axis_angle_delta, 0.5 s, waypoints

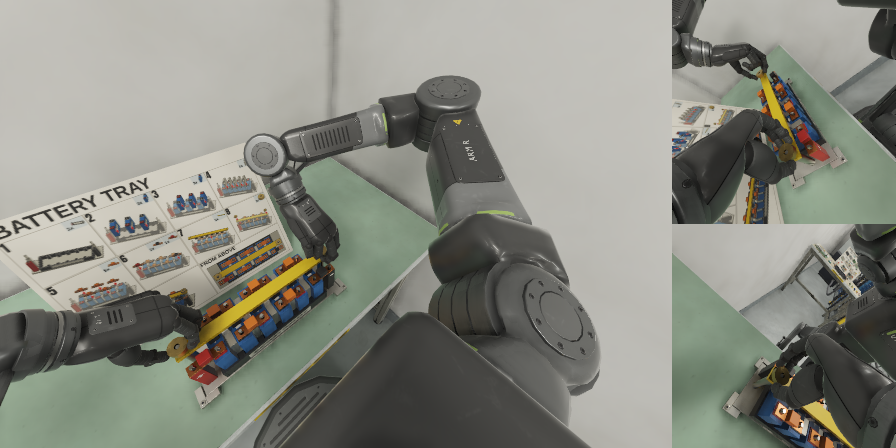R 315 -237 123, 0 0 -100, -99 -14 0, 23, tips 15 28 124, 24 66 126, 6 67 125, -10 40 65, -21 39 58. L 314 58 124, -1 0 -100, 0 100 0, 24, tips 14 -27 125, 24 -65 126, 6 -66 125, -10 -40 65, -21 -39 58. Base. Head -42 45. Camera 84 -54 532, 48 -47 -74, -67 -74 4

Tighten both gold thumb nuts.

right position: 0.1 0.0 0.0; rotation: 0.00 0.00 -1.00 37.7; gripper: 0.7; thumb: 0.0 1.1 -0.3; index: -0.1 -0.7 -0.2; middle: 0.0 -0.5 -0.2; ring: 0.0 0.0 -0.6; little: 0.0 0.2 -0.4
left position: 0.1 0.0 0.0; rotation: 0.01 -0.01 -1.00 35.8; gripper: 0.8; thumb: 0.2 -1.2 -0.3; index: -0.1 0.6 -0.2; middle: 0.0 0.4 -0.2; ring: 0.0 0.0 -0.6; little: 0.1 0.0 -0.4
base: 0.0 0.0 0.0
head: 0.2 0.0
